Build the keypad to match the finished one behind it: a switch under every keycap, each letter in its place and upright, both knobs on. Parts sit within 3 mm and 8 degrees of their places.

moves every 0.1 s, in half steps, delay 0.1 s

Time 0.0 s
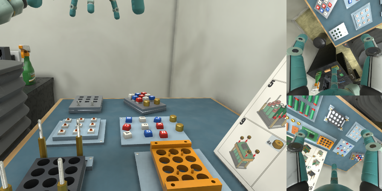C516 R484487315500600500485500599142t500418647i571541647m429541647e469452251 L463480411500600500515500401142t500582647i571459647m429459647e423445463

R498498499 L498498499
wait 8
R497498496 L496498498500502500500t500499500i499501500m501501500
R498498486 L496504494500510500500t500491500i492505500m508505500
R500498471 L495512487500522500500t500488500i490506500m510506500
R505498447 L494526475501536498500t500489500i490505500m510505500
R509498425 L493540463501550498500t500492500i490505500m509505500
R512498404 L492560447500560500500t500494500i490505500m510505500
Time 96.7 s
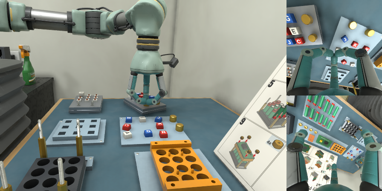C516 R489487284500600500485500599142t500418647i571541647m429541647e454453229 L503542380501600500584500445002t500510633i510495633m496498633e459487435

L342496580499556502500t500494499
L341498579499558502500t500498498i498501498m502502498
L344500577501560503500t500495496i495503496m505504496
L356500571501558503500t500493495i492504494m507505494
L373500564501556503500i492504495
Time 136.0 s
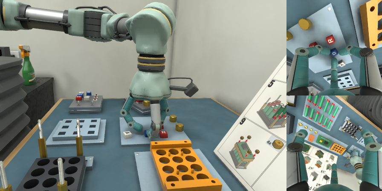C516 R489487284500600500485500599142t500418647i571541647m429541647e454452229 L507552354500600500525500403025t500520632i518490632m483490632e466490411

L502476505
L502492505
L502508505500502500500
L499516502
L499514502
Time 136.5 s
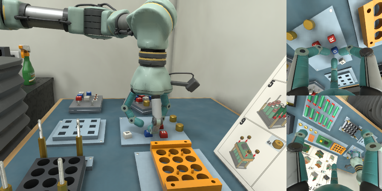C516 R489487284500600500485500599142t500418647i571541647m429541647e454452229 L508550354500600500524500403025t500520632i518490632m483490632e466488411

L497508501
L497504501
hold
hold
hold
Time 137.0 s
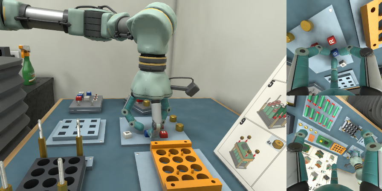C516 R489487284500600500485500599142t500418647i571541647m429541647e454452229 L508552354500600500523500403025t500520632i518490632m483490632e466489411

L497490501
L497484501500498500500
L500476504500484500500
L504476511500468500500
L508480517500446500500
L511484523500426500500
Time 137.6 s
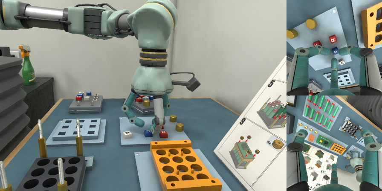C516 R489487284500600500485500599142t500418647i571541647m429541647e454452229 L508549355500600500532500405025t500520632i518490632m483490632e466488411

L512490526500410500500e497520507
L514492527500398500500
L514496527500390500500
L514496527500388500500
L512500526501390498500
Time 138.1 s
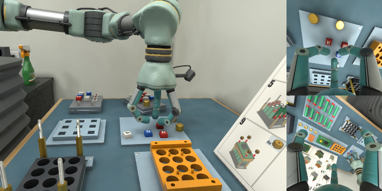C516 R489487284500600500485500599142t500418647i571541647m429541647e454452229 L512547360500600500587500450025t500520632i518490632m483490632e465491413

L512502526500398500500
L511504523500410500500
L512508521500426500500
L508514517500448500500
L504518511500470500500
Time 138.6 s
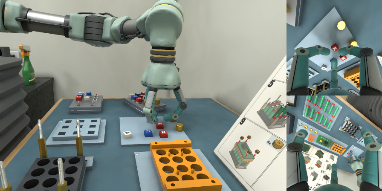C516 R489487284500600500485500599142t500418647i571541647m429541647e454452229 L514549364500600500600500504025t500520632i518490632m483490632e465493414

L499516506
L499512502
L497506501
L497502501
hold
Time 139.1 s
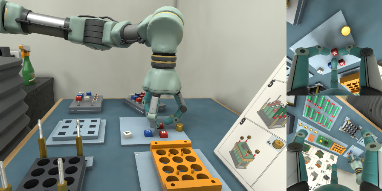C516 R489487284500600500485500599142t500418647i571541647m429541647e454452229 L515552365500600500599500513025t500520632i518490632m483490632e465496414

hold
L497502501t500496500i497502500m503502500
L497506501500502500500t500495500i496502500m504502500
Li496502500
Lt500496500i496502500m504502500
Lt500501500i499500500m500501500
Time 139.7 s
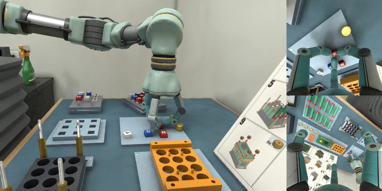C516 R489487284500600500485500599142t500418647i571541647m429541647e454452229 L515553365500600500599500512017t500516632i515492632m486492632e464497414

Lt500500499i497501498m503502498
Lt500498498i495503496m505503496
L497496501
L499490502m505502497
L497478501
L493462506
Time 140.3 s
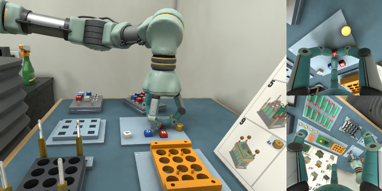C516 R489487284500600500485500599142t500418647i571541647m429541647e454452229 L515552365500600500599500512016t500516632i514492632m486493632e465497414

L485448513e499478515
L467444533
L444448553
L418460580
L396476599500498500500
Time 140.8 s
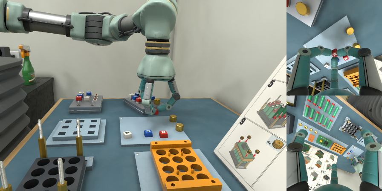C516 R489487284500600500485500599142t500418647i571541647m429541647e454452229 L510543369500600500599500512016t500516632i514493632m486493632e464493420

L380486614
L370494620
L368498625e407520640
L368500625501498503500
L375500620
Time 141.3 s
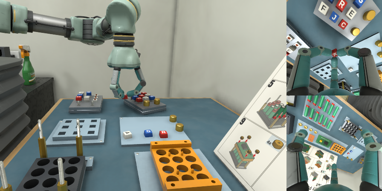C516 R489486284500600500485500599142t500418647i571541647m429541647e454452229 L487541392501600500599499513016t500516632i514493632m486493632e451493448

L384500609
L399502592499498502500
L416504575
L436506556
L454506540502498501500
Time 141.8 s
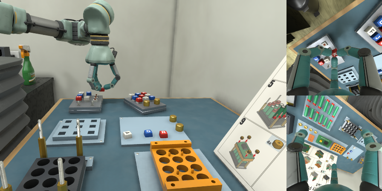C516 R488486284500600500485500599142t500418647i571541647m429541647e454452229 L465542412501600499599500514016t500516632i514493632m486493632e427495471

L471506524
L482506514
L491506505
L495504502
hold
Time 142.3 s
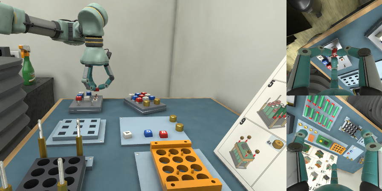C516 R489487284500600500485500599142t500418647i571541647m429541647e454452229 L461544415500600500599500515016t500516632i514493632m486493632e423496473

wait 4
L498498499
L499498497
hold
hold
hold
L497502501500502500500t500497498i495503496m506502496
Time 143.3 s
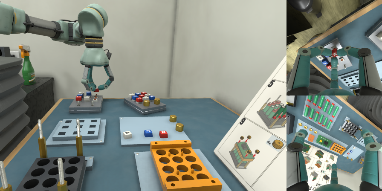C516 R489486284500600500485500599142t500418647i571541647m429541647e454452229 L461544415500600500599500515016t500516632i514493632m486493632e423496473

L497508501500504500500t500496498i493504496m507503496
L497512501i493504495m508503495
L497514501
L497514501498502499500
L497514501
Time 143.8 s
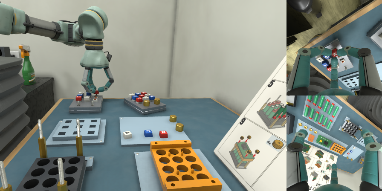C516 R489486284500600500485500599142t500418647i571541647m429541647e454452229 L461546415500600500599500513016t500516632i514493632m486493632e423497473

hold
L498506499
L500502500
hold
L500496500
L497494501
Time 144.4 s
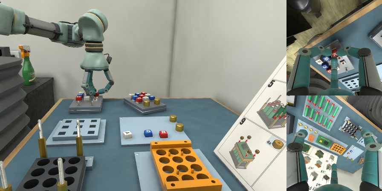C516 R488486284500600500485500599142t500418647i571541647m429541647e454452229 L461548415500600500599500513016t500516632i514493632m486492632e422498473

L497492501
hold
hold
Lt500495497
hold
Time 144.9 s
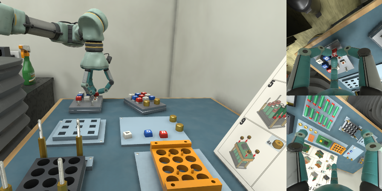C516 R489487284500600500485500599142t500418647i571541647m429541647e454452229 L461547415500600500599500513015t500516632i514493632m487492632e422498473

Li494504496
hold
Lt500498499i497502498m504502498
L500494500t500500499i499500500m500501500
L500488500t500502500i501499500m499499500
L500482500t500503500i503498500m497498500
L498478499t500504501i504498500
L498480499m497498500
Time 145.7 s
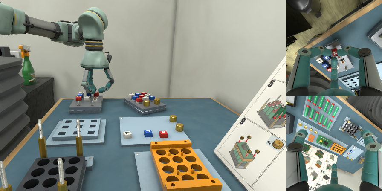C516 R488486284500600500485500599142t500418647i571541647m429541647e454452229 L461546416500600500599500513018t500517632i514492632m486492632e422497474

L498484499
Lt500501500
Li501499500
hold
hold
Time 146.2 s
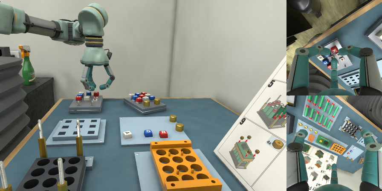C516 R489487284500600500485500599142t500418647i571541647m429541647e454452229 L461543415500600500599500513025t500520632i518490632m483490632e423495473

hold
L484498497t500495500i496502500m504502500
L469498494
L461502493m504502500
L463504494t500496500i496502500m504503500
L474506494i496502500m504503500
Lt500496500
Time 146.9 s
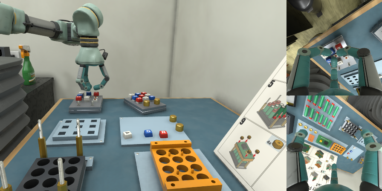C516 R488486284500600500485500599142t500418647i571541647m429541647e454452229 L456544414500600500599500513013t500514632i513492632m488493632e421496474

L494504499t500496500i496502500m504502500
L497504501t500496500i496502500m504502500
L497506501t500496500i496502500m504502500
Lt500496500i496502500m504502500
L498502499t500495500i496502500m504502500
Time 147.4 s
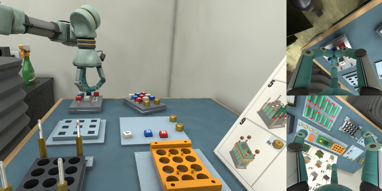C516 R489487284500600500485500599142t500418647i571541647m429541647e454452229 L455545414500600500599500513002t500509632i508495632m493496632e421497475

Li496503500
Lt500497498i497502497m504503497
Lt500495496i493505494m507505494
Lt500492494i490506492m510507492
hold
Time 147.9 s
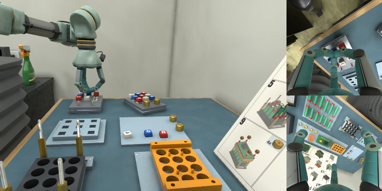C516 R488486284500600500485500599142t500418647i571541647m429541647e454452229 L455546414500600500599500513000t500507633i507496633m494495634e421497475

hold
hold
hold
L497498501500508500500
L497498501500514500500
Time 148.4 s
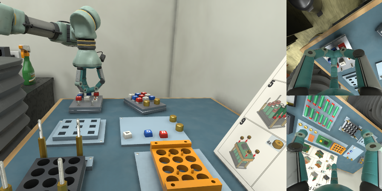C516 R489486284500600500485500599142t500418647i571541647m429541647e454452229 L455546414500600500599500513000t500506633i506496633m494496633e421497475

L497498501500522500500
L498498499500522500500
L498498499500518500500
hold
hold
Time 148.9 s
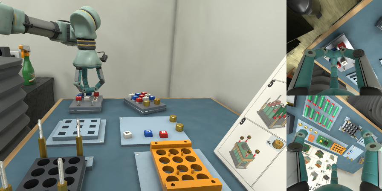C516 R489486284500600500485500599142t500418647i571541647m429541647e454452229 L455546414500600500600500501000t500506633i506496633m494496633e421496475

hold
hold
L497500501
L498502499
L498506499
L498508499
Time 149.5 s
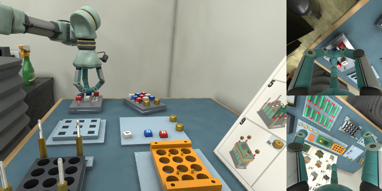C516 R489486284500600500485500599142t500418647i571541647m429541647e454452229 L455546414500600499600500499000t500506633i506496633m494496633e420496475

hold
L497504501
L497494501
L497484501
hold
